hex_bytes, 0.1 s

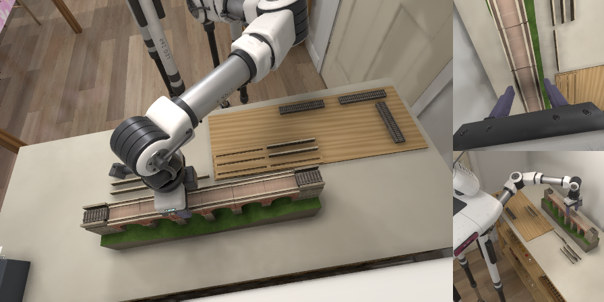R -150 506 169, -1 100 0, -14 0 99, 60. Base. Camera 670, -10 87 48, 99 12 0

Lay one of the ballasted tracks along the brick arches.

7648887A080080080074B800800800
